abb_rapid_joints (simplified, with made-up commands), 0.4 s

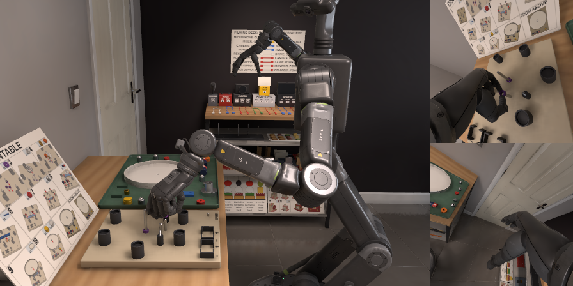R joints 80 87 -37 135 -88 95 -133, 304 -330 353, 0 0 -100, 100 0 0, 96, tips 15 -12 123, 21 106 124, 4 106 125, -13 107 122, -28 104 102. L joints -7 45 24 108 25 -83 39, 369 555 59, 0 0 -100, -71 -71 0, 3, tips 18 -33 106, 18 -59 108, 7 -45 65, -10 -42 58, -21 -41 53. Torso joints 360. Base. Camera 40 1368 524, 23 -93 -28, -97 -24 1
T_ROB_R: MoveAbsJ [79.9,87.5,-37.2,134.9,-87.6,95.0,-133.5], v10, fine, tool0;
T_ROB_R: g_MoveTo 96.0;
T_ROB_R: Set_thumb [15.0,-12.0,123.1];
T_ROB_R: Set_index [21.1,105.6,124.2];
T_ROB_R: Set_middle [4.0,106.2,125.3];
T_ROB_R: Set_ring [-12.5,106.7,121.6];
T_ROB_R: Set_little [-28.2,104.4,102.2];
T_ROB_L: MoveAbsJ [-7.2,45.2,23.5,107.7,24.8,-82.8,38.7], v10, fine, tool0;
T_ROB_L: g_MoveTo 3.3;
T_ROB_L: Set_thumb [17.7,-33.3,106.2];
T_ROB_L: Set_index [18.3,-58.6,107.8];
T_ROB_L: Set_middle [6.5,-44.7,64.8];
T_ROB_L: Set_ring [-9.9,-42.5,57.6];
T_ROB_L: Set_little [-21.4,-41.0,52.5];
Set_torso [360.4];
Set_base [0.0,0.0,0.0];

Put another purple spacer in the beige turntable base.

T_ROB_L: MoveAbsJ [-7.3,44.6,22.9,107.0,24.1,-81.6,38.7], v30, fine, tool0;
T_ROB_L: g_MoveTo 0.0;
T_ROB_L: Set_thumb [18.3,-35.6,105.2];
T_ROB_L: Set_index [18.8,-54.6,105.8];
T_ROB_L: Set_middle [6.5,-44.7,64.7];
T_ROB_L: Set_ring [-10.0,-42.6,57.3];
T_ROB_L: Set_little [-21.1,-41.0,52.5];
